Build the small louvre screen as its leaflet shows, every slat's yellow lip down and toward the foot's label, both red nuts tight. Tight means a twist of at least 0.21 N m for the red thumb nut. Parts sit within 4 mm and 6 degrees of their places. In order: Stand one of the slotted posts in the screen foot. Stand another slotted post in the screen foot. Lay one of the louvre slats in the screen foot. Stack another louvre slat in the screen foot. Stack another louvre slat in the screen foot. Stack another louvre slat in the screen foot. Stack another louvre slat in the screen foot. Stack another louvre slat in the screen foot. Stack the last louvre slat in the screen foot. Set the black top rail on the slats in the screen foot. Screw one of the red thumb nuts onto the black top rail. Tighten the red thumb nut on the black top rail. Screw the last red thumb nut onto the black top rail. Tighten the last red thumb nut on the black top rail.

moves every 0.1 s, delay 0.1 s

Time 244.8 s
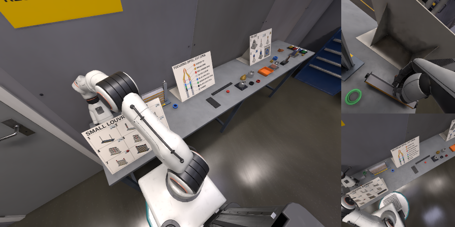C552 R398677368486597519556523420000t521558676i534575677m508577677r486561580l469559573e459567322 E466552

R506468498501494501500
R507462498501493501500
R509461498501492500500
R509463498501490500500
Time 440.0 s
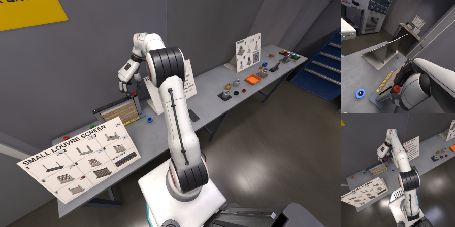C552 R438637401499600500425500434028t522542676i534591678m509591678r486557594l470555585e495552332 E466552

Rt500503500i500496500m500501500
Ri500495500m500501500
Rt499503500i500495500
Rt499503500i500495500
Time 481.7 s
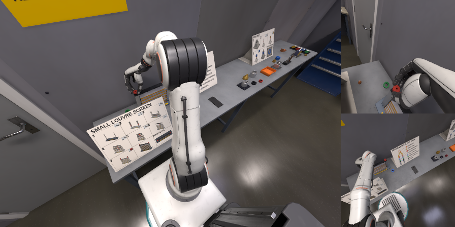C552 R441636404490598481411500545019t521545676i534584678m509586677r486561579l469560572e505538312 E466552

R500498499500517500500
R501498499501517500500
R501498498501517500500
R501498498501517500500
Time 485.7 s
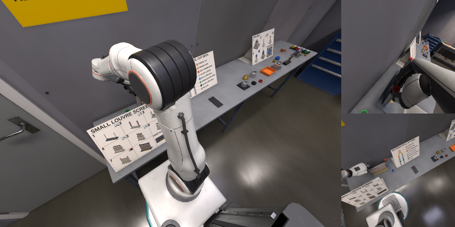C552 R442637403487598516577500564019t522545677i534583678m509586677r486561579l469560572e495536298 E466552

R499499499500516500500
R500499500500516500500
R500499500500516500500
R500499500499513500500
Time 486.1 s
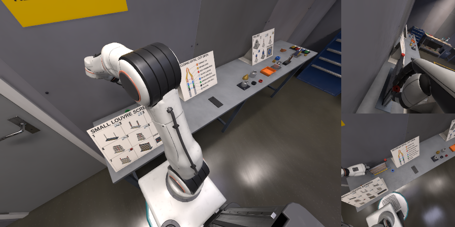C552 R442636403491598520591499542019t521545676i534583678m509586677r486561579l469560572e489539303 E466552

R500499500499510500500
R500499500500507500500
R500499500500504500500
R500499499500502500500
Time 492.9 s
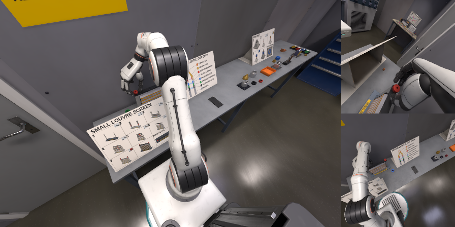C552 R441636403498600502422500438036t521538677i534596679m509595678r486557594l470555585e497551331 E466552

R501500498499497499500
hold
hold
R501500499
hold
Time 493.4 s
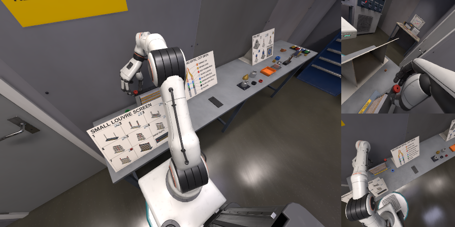C552 R441636403499600501425500434036t521538677i534596679m509595678r486557594l470555585e496553333 E466552

hold
hold
Rt501506500i499493500m500495500
hold
Rt500505500i500493499m500495500
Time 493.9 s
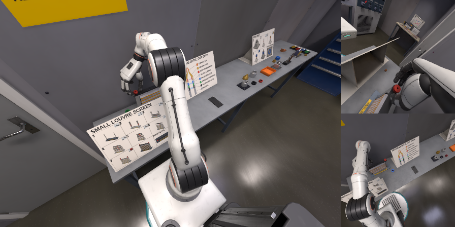C552 R441637403499600500424500434030t521541677i534592679m509593678r486557594l470555585e496553333 E466552

Rt500504500i500493499m500495500
Rt500504500i500494500m500500499
Rt500505500m500501499
Rt500503499i500499499m500497499
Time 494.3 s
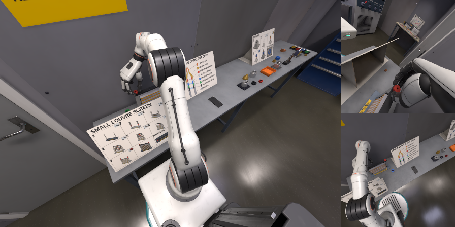C552 R441637403499600500424500434021t522546677i534585679m509591678r486557594l470555585e496553333 E466552

Rt501508497i499497498m500492498r500501497l500501497
Rt501511496i499495498m499491498r500500496l501500496
R500499500500502500500r500500496l501501496
R500499500500505500500i499495498r500500496l501501496
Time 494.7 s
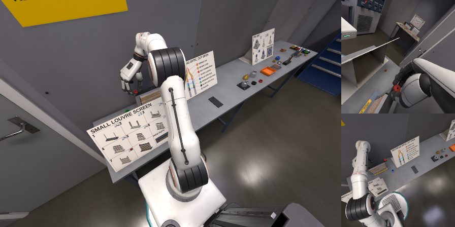C552 R441637403499600500424499435018t522547676i534584678m509589678r486557590l470556581e496553333 E466552

R500499499500511500500t500512497i499494498r500500496
R501499499501516500500t500514496m500492497r500501496l500501497
R501499499501521500500t500515496i498493498m500491497r500501496l500501497
R500499499501526500500r500501496l500501497
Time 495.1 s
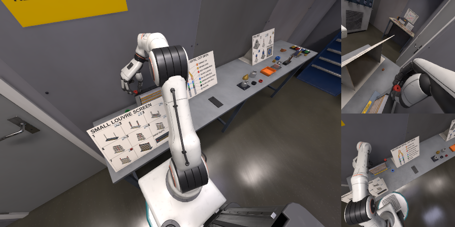C552 R441637403500600500413500451018t522548676i534584678m509589678r486558585l470557577e499548328 E466552

R500499499501528501500r499501496l500501497
R500499499501529501500t500515495r499501497l500501497
R500499499501529500500
R500498499501529500500t500516495r500502498l500501499
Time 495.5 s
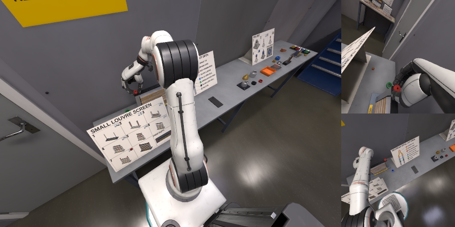C552 R441637403500600499400500492018t522547676i533584678m509588678r486559581l469559573e503541316 E466552

R500499499502529501500
R500499499502529500500
R501499499502529500500
R501499500501528500500
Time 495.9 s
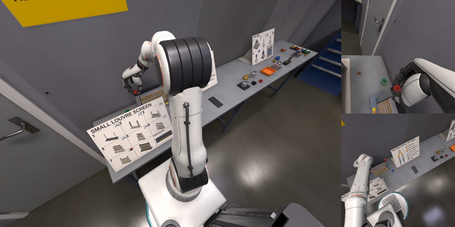C552 R441637403500600500407500536018t522547676i533584678m509588678r486560580l469560572e506536304 E466552

R501499500501527500500
R501499500501524499500
R500499499501522499500
R501499499501520499500
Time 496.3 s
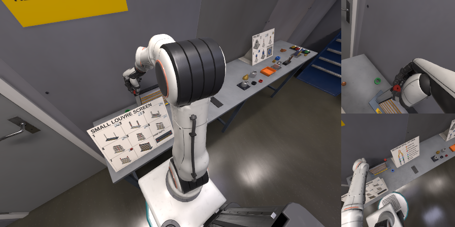C552 R441637404500600500428500570018t522547676i533584678m509588678r486560580l469560572e507533296 E466552

R501499499501518499500
R501499500501517499500
R501499500500517499500
R501500500500518500500
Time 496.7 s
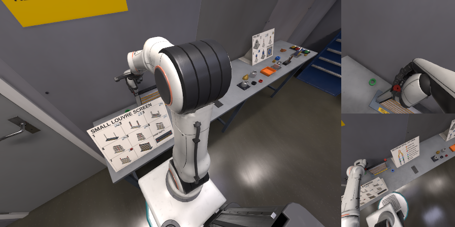C552 R441637404500600500447500585018t522547676i533584678m509588678r486560580l469560572e507533293 E466552

R501500500500518500500
R501500500500519499500
R500500500500521499500t499515496r499501499
R500500500500523499500
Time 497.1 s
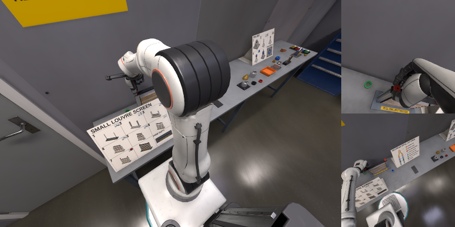C552 R441637404500600500473500596018t522547676i533584678m509588678r486560580l469560572e506533292 E466552

R501500500500525499500
R501500500500528499500
R500500500500529499500
R500499500500529499500
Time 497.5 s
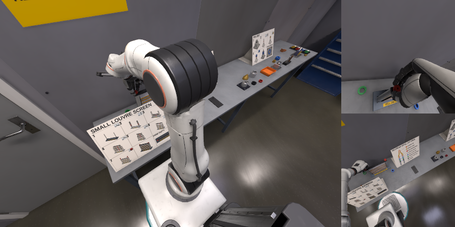C552 R441637404500600500512500599018t521547676i533584678m509589678r485561579l469560572e502534295 E466552

R500499500500529499500
R501499500499529499500
R501500501499528500500
R501500500499525500500
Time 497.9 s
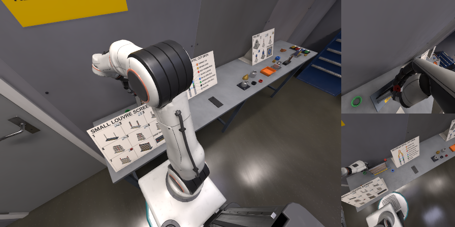C552 R441637404500600500559500581018t520547676i533583678m509589678r485561579l469560572e491539303 E466552

R501500500499521499500
R500500500499517499500
R500500499499512500500
R501500499499507500500
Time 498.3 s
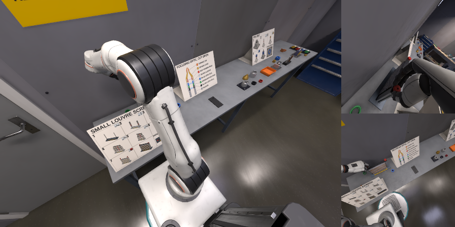C552 R441637404501600500580499559017t520547676i533583677m509589678r485561579l469560572e485543309 E466552

hold
R501500499500500500500
Rt502515495
hold
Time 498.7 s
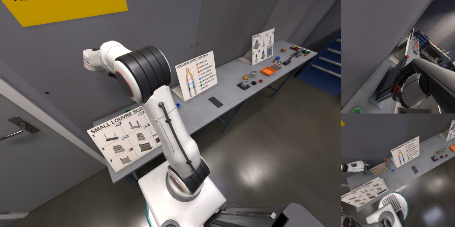C552 R441637404501600500583499556017t520547676i533583677m509589678r485561579l469560572e484543310 E466552

Rt501510497i500496499m500494498
Rt500502500i500499500m500498500
Rt500499500i500501500m500501500
Rt500499500i499501500m500501500
Rt500498500i499502500m500502500
Rt500498500i500503500m500502500
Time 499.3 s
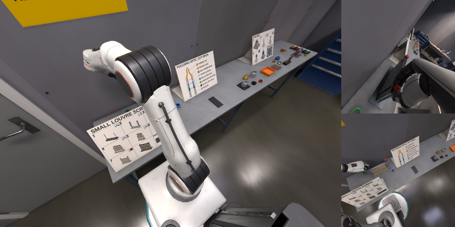C552 R441637404501600500583499556021t520545676i533585678m509591679r485561579l469560572e484543310 E466552

R501499499t500493500i500508500m500506499r500499502l500499502
Ri501509500m500505499r501495505l501497507
Rt501496500i500506500m500501500r500497508l501498505
Ri500501500m500498500r500499505l501498507
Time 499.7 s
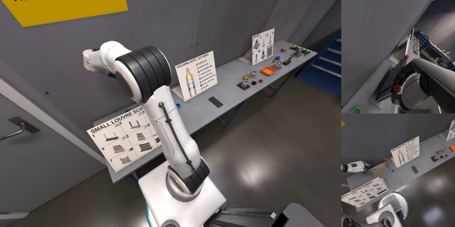C552 R441637404501600500583500556035t520539676i533594678m509596678r486557583l469557577e484543310 E466552

R501499500500499500500r500500503l501499506
R501499500500497500500r500500503l501498504
R501499499500494500500r500500503l501500502
R501499498500490500500r500500503l501500502
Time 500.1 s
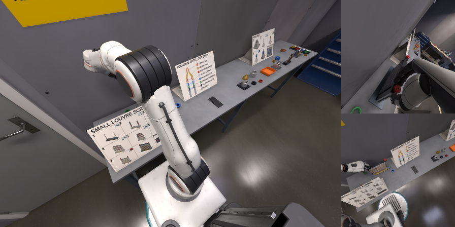C552 R441637404501600499580499560034t521539676i533594678m509594678r486557589l470555583e485542309 E466552

R501499498500485500500r500500503
R502499499500479501500r500500503
R502499499500474501500
R502498498501470501500
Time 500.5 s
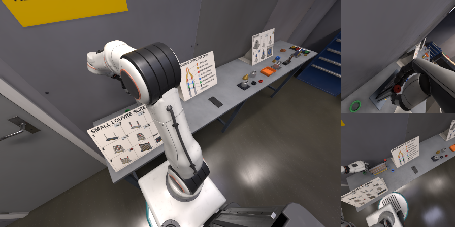C552 R441637404501600499562500578034t521539676i533594678m509594678r486557593l470556585e489540305 E466552

R502498498501468501500r500500501
R502498497500468501500
R503499498500467501500
R503499499501468501500
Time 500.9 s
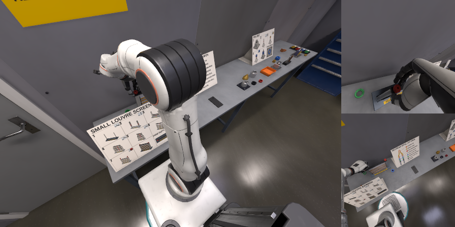C552 R441637403502600499518501598034t521539676i533594678m509594678r486557594l470556585e499535297 E466552

R502498499501470501500
R502498499501475501500
R502498500500478501500
R502498500500481502500
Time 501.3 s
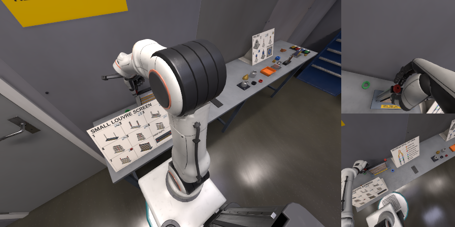C552 R441637403502600500475500597034t521539676i533594678m509594678r486557594l470556585e505533293 E466552

R502498500500482502500
R502499499500482501500
R502499500500482501500
R502500500500483501500
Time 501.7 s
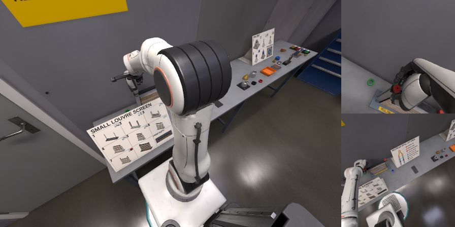C552 R441637403502600501449500586034t521539676i533594678m509594678r486557594l470556585e507533293 E466552

R501499500499482501500
R501499500499481501500
R501499500500480501500
R501500499500477501500
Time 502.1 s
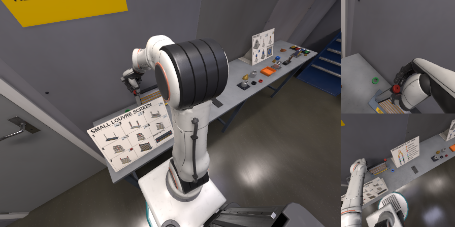C552 R441637404501600501427500568034t521539676i533594678m509594678r486557594l470556585e507533296 E466552

R501500500499474501500
R501499501499471501500
R501499500499469501500
R502499500498468501500
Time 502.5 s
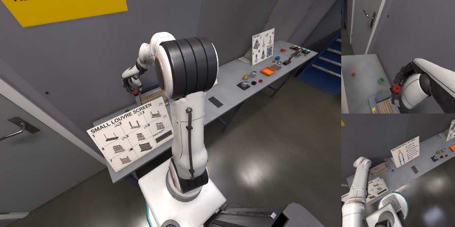C552 R440637404501600502403500526034t521539676i533594678m509594678r486557594l470556585e505537307 E466552

R502500500498468500500
R501500501498467500500
R501500500498467500500
R502500500498469500500
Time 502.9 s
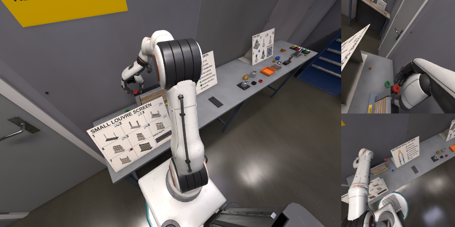C552 R441637403500600502403500476034t521539676i533594678m509594678r486557594l470556585e502543321 E466552

R501500501498472500500
R501499501498476500500
R500500500499480499500
R500500499499485499500
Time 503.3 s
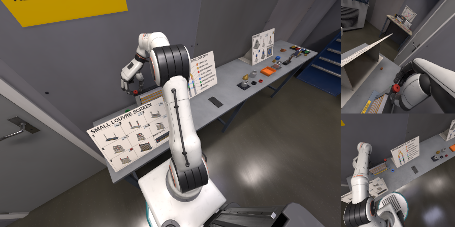C552 R441637404499600502419500442034t521539676i533594678m509594678r486557594l470556585e498551330 E466552

R499499499499490499500
R500499499499495500500
R500500499499498500500
R501499499
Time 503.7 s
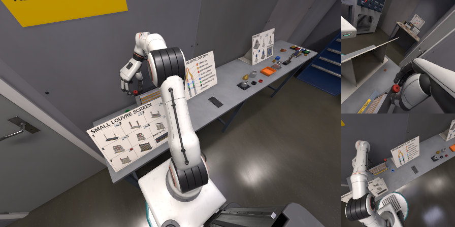C552 R440637403499600501425500434034t521539676i533594678m509594678r486557594l470556585e496553333 E466552

hold
hold
Rt500502500i500499500m500498500
R501500499t500505500i500496500m500495500
Rm500495500
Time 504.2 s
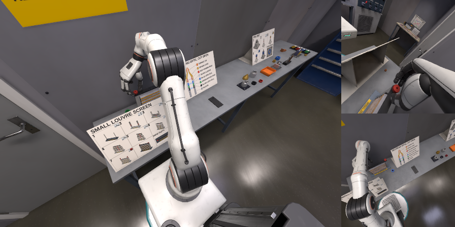C552 R440637403499600500425500434032t521540676i533593678m509593678r486557594l470556585e496553333 E466552

Rt500504500i500496500m500495500
Rt500504500i500496500m500495500
Rt500504500i500496500m500500499
Rt500499500i500495500m500501499
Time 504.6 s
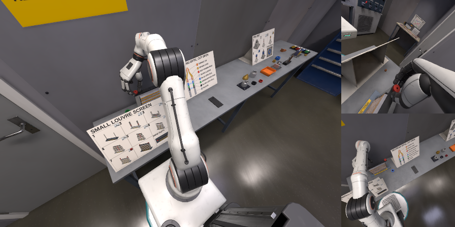C552 R440637403499600500425500434022t521545677i533588678m509588679r486557594l470556585e496553333 E466552

Rt500502499i500499499m500497499
Rt501508498i500497499m500493499r500501498l500500498
Rt501511497m500493498r500500496l501500496
Rt501511497i499495499m499493498r500500496
Rt501512497i499495498r500500496l501501496
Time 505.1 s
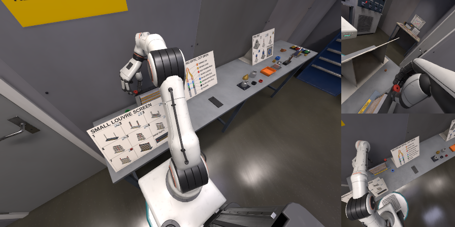C552 R440637403499600500425500434020t521546676i534586678m509588678r486557592l470556583e496553333 E466552

Rr500500496l501501496
Rm500493497r500500496
Rt501512497r500501496l500501497
Ri499495499r500501496l500501497
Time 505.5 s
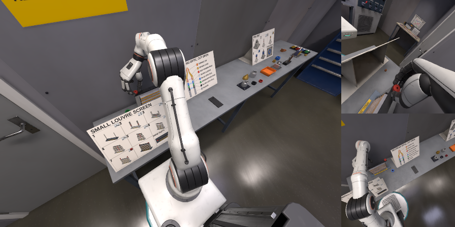C552 R440637403499600500425500434019t521546676i534586677m509587678r486557586l470557578e496553333 E466552

Rt501513496m500492497r499501496l500501497
Ri499494498r499501497l500501497
R501499499500503500500t501514496
R501499499500506500500r500502498l500501498
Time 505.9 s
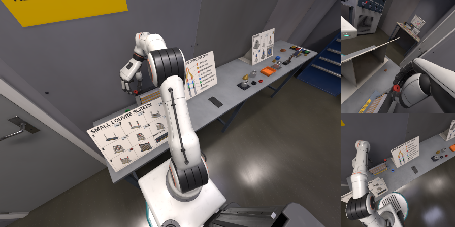C552 R440637403499600500425500434019t522547676i534586678m509587678r486558582l470558574e496553333 E466552

R501499498500510500500
R501499498500515500500t501516495i499493498m499491496r500502499
R501499498500521500500r499502499
R501499498501526500500
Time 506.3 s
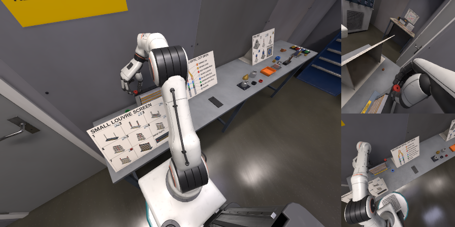C552 R441637403500600500413500450018t521547676i534585677m509587678r486560580l469559572e499549328 E466552

R500499498501528501500m500491497
R500498498501529501500
R500498498501529500500
R500498498501529500500
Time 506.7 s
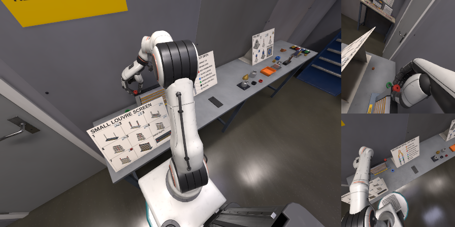C552 R440637404500600500400500491018t521547676i534585677m509587678r485561579l469559572e503541316 E466552

R500498498501529501500
R500499498502530501500
R499499498502529500500
R499499498501529500500
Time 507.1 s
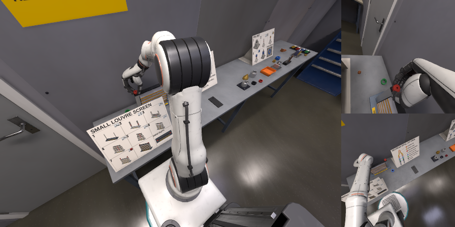C552 R441637404500600500405500530018t521547676i534585677m509587678r485561579l469559572e505537307 E466552

R500499499501527500500
R500499498501524499500
R500499498501522499500
R500499498501520500500
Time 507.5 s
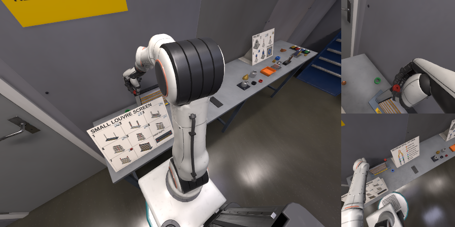C552 R441637404500600500425500566018t521547676i534585677m509587678r485561579l469559572e507534298 E466552

R500499499501518500500
R500499499501517499500
R500499499501517499500
R499499499500518499500
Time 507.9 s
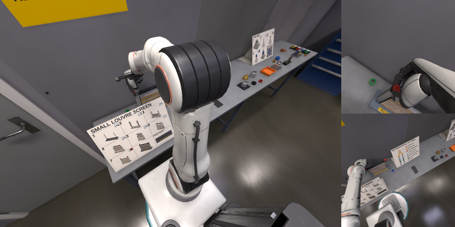C552 R441637404500600500447500585018t521547676i534585677m509587678r485561579l469559572e507533293 E466552

R499499499500518499500
R499500499500519499500
R499500500500521499500
R498500500500522499500
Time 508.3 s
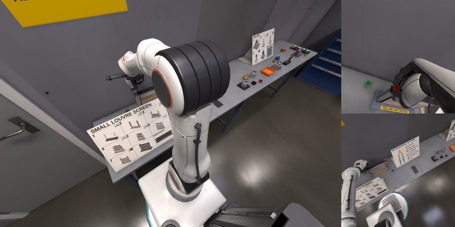C552 R441637404500600500477500597018t521547676i534585677m509587678r485561579l469559572e505533293 E466552

R498500500501525499500
R499500500501528499500
R499500501500529499500
R499500501500529499500
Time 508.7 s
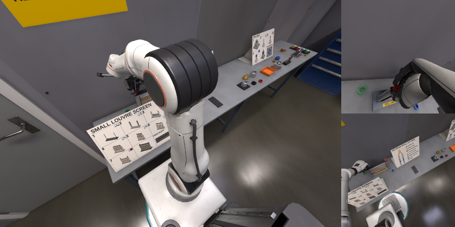C552 R441637404500600500516500599018t521546676i534585677m509587678r485561579l469559572e500534296 E466552

R499500501500529499500
R499500501500529499500
R499500501499528499500
R499500501499526500500t503517495
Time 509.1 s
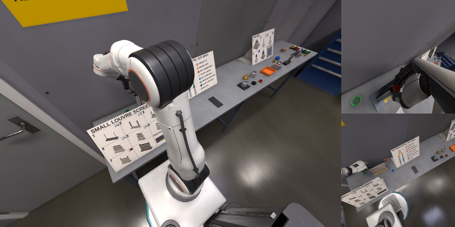C552 R441637404500600501553499585018t520546676i534584677m509587678r485561579l469559572e493537301 E466552

R499500501499523500500
R500500501499519499500
R499499500500513499500
R499499500500507500500
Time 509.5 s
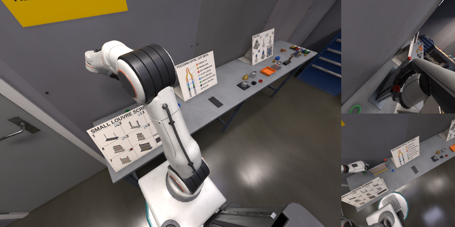C552 R441637404501600500580499560018t520546676i534584677m509587678r485561579l469559572e485542309 E466552

hold
hold
Rt503511497i499496499m500493497
Rt501503499i500499499m500498499
Rt500499500i500501500m500501500
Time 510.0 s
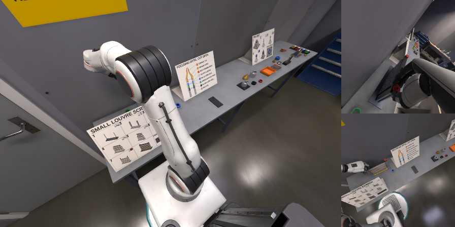C552 R441637404501600500583499556020t520546676i534585677m509589678r485561579l469559572e484543310 E466552

Rt500499500i500501500m500501500
Rt500498500i500502500m500502500
Rt500498500i500503500m500502500
Rt500495500i500506500m500505499r500499502l500499502
Rt501496500r500498506l501498505
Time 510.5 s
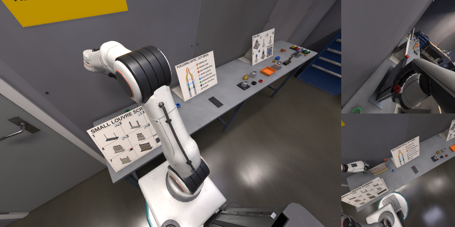C552 R441637404501600500582499557025t520543676i534588677m509592678r485561579l469559572e484543310 E466552

Ri500504501m500502500r500498505l500498504
Rt501498500r500498508l501498507
Rr500500505l501499505
R502500499500498500500i500501500r500501505l501500504
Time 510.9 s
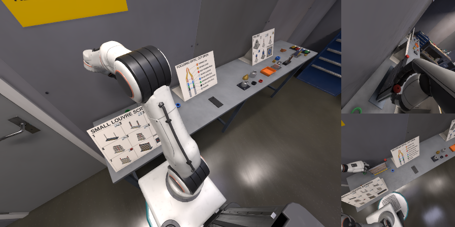C552 R441637404501600500582500557033t521539676i534593678m509595678r486558588l469556580e484543310 E466552

R502500500500495500500t500500501r500500503l501500502
R501499499500490500500l500500503
R501499499500485500500r500499502
R501498498500479500500r500499502l501499502
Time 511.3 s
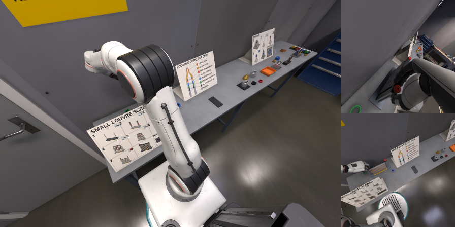C552 R441637404501600499573499568034t521539677i534594678m509595678r486558592l469556584e487541307 E466552

R501498499500475500500
R502498499500471501500
R502499498500468501500
R502499497501467501500
